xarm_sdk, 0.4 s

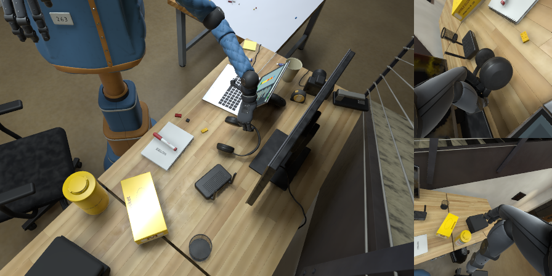R 365 13 686, 0 0 -100, 100 0 0, 96, tips 17 -13 122, 29 106 124, 6 107 125, -18 107 121. L 321 613 101, -5 43 -90, -81 50 29, 1, tips 16 -40 122, 24 -57 124, 6 -58 124, -14 -66 121. Camera 948 286 1083, -50 12 -86, 14 99 5
right.set_servo_cartesian([365.1, 12.5, 685.8, -179.9, 0.1, 90.0])
right.set_gripper_position(850)
right.move_thumb(16.8, -12.6, 122.0)
right.move_index(29.1, 105.9, 123.5)
right.move_middle(5.6, 106.9, 124.6)
right.move_ring(-18.0, 106.8, 121.1)
left.set_servo_cartesian([321.0, 613.1, 101.2, 162.2, 19.0, -127.7])
left.set_gripper_position(7)
left.move_thumb(16.4, -40.2, 121.6)
left.move_index(24.3, -56.5, 124.5)
left.move_middle(5.6, -58.5, 124.0)
left.move_ring(-14.3, -65.8, 120.9)

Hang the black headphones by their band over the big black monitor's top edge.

right.set_servo_cartesian([366.0, 12.1, 685.3, -179.9, 0.1, 90.0])
left.set_servo_cartesian([338.3, 602.8, 149.0, 160.7, 22.8, -126.6])
left.set_gripper_position(0)
left.move_thumb(20.5, -62.4, 111.4)
left.move_index(22.9, -38.1, 116.2)
left.move_middle(5.6, -50.4, 120.5)
left.move_ring(-14.3, -61.6, 119.7)
